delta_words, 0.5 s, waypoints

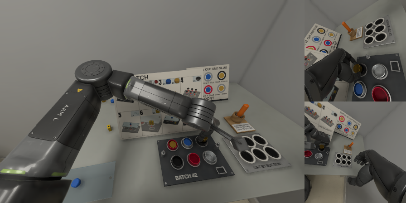R 355 159 42, 0 100 0, 29 0 96, 60, tips 15 10 124, 21 85 126, 4 85 125, -12 85 122, -27 83 111. L 202 399 231, -1 100 0, -80 -1 -60, 16, tips 14 -23 124, 15 -64 125, 6 -45 62, -10 -43 56, -22 -41 51. Base. Camera 462, -3 65 76, 100 5 0

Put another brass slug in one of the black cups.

R right 0 close 1t500500500i500500500m500500500r500500500l499503498 L left 1 down 8 tipaway 0 close 15t501488497i501511497m500500500r500500499l500500500 B500500500
